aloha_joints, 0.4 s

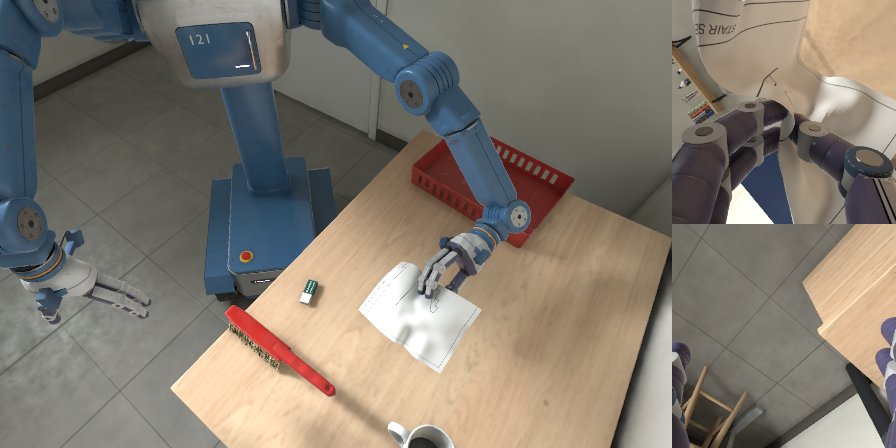R joints 123 0 64 0 -57 -90, 671 -225 198, 2 0 -100, 0 100 0, 126, tips 0 -75 146, 12 74 147, -12 74 147. L joints 84 35 38 84 -85 -171, 672 370 117, 54 -82 -21, 40 47 -79, 0, tips 0 8 147, 12 -5 148, -12 -5 148. Torso joints 590. Camera 996 153 799, -60 6 -80, 13 99 -2
[1.461, 0.606, 0.670, 1.465, -1.489, -2.979, 0.00, 0.000, 0.008, 0.147, 0.012, -0.005, 0.148, -0.012, -0.005, 0.148, 2.148, 0.001, 1.117, 0.001, -0.988, -1.572, 1.00, 0.000, -0.075, 0.146, 0.012, 0.074, 0.147, -0.012, 0.074, 0.147, 0.590]

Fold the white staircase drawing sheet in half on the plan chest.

[1.340, 0.575, 0.553, 1.544, -1.529, -2.954, 0.00, 0.000, 0.001, 0.144, 0.012, 0.000, 0.146, -0.012, 0.001, 0.146, 2.148, 0.000, 1.116, 0.001, -0.989, -1.572, 1.00, 0.000, -0.075, 0.146, 0.012, 0.074, 0.147, -0.012, 0.074, 0.147, 0.590]
